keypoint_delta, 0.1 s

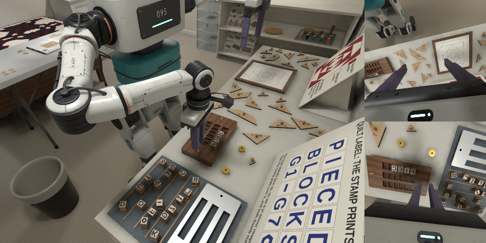R 32 527 468, 0 100 0, -51 0 -86, 24. L 285 349 904, 0 100 0, 63 0 77, 128. Base. Camera 1387, -3 67 74, 100 4 0

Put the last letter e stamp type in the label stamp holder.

R485500488507501495495501503 L500500500
